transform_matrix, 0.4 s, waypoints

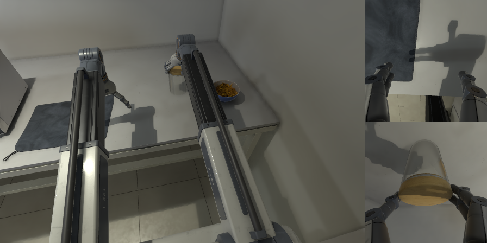R 864 -167 146, 59 3 -81, -5 100 0, 91, tips 0 -56 145, 12 53 146, -12 53 146. L 682 171 99, 0 0 -100, 0 -100 0, 126, tips 0 75 145, 12 -74 147, -12 -74 147. Camera 36 -16 667, 65 -14 -74, -21 -98 0
right matrix: -0.807 -0.052 0.588 0.864 -0.042 0.999 0.031 -0.167 -0.589 0.000 -0.808 0.146; gripper: 0.091; thumb: 0.000 -0.056 0.145; index: 0.012 0.053 0.146; middle: -0.012 0.053 0.146
left matrix: 1.000 0.000 0.000 0.682 0.000 -1.000 0.000 0.171 0.000 0.000 -1.000 0.099; gripper: 0.126; thumb: 0.000 0.075 0.145; index: 0.012 -0.074 0.147; middle: -0.012 -0.074 0.147

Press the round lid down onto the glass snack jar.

right matrix: -0.814 -0.052 0.578 0.864 -0.041 0.999 0.031 -0.166 -0.579 0.001 -0.815 0.133; gripper: 0.077; thumb: 0.000 -0.021 0.141; index: 0.012 0.025 0.144; middle: -0.012 0.026 0.144
left matrix: 1.000 0.000 -0.001 0.683 0.000 -1.000 0.000 0.170 -0.001 0.000 -1.000 0.098
